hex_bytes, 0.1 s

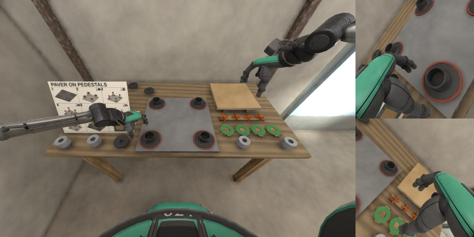R 290 265 405, 0 100 0, -18 0 98, 84, tips 15 -3 125, 24 96 126, 6 97 125, -10 40 66, -21 40 59. L -194 480 354, 0 100 1, -48 0 -88, 85, tips 15 3 125, 23 -96 126, 6 -96 125, -10 -40 66, -22 -39 60. Base. Head 0 45. Camera 589, 0 75 66, 100 0 0

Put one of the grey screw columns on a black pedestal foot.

8008008008008008001ED8008008008008008008008008008008008008008008007378957E88097FC7871D0800800800800800800800800800800800800800800800800800800800800
